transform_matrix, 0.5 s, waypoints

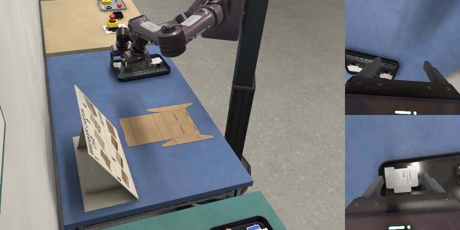R 585 -92 43, 19 -33 -93, -87 -50 0, 94. L 435 196 164, 24 -25 -94, 71 71 0, 106. Base. Camera 16 1673 1029, 12 -80 -59, -98 -17 4
right matrix: 0.464 -0.866 0.185 0.585 -0.803 -0.499 -0.326 -0.092 0.375 0.003 -0.927 0.043; gripper: 0.094
left matrix: -0.663 0.709 0.243 0.435 0.665 0.706 -0.245 0.196 -0.345 -0.001 -0.939 0.164; gripper: 0.106
base: 0.000 0.000 0.000

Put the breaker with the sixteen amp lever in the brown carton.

right matrix: 0.463 -0.866 0.186 0.585 -0.803 -0.499 -0.326 -0.092 0.375 0.002 -0.927 0.021
left matrix: -0.663 0.709 0.243 0.434 0.665 0.706 -0.245 0.196 -0.345 -0.001 -0.939 0.164
